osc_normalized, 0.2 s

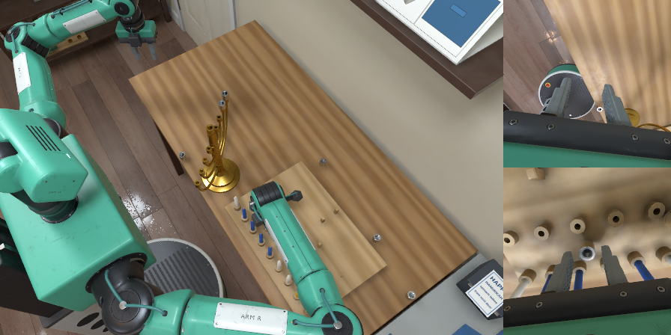R 464 -182 60, 0 0 -100, -7 -100 0, 39. L 445 451 284, 0 0 -100, 80 -60 0, 44. Base. Camera 226 -487 1146, 26 40 -88, 81 -58 -3

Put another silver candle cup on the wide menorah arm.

[-0.005, 0.002, -0.079, 0.000, 0.000, 0.000, 0.28, 0.000, 0.000, 0.000, 0.000, 0.000, 0.000, 0.20, 0.000, 0.000, 0.000]
